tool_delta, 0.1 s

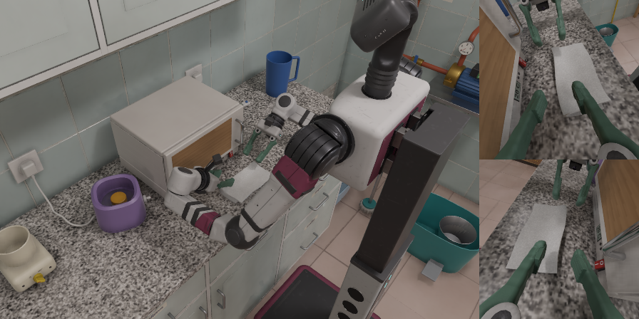R 71 944 1020, -53 59 -61, -75 0 66, 40. L -30 944 906, 54 58 61, 75 0 -66, 40. Camera 1008, 2 69 73, 100 -2 0

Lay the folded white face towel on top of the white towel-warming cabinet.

R498500504 L498500504500500500500
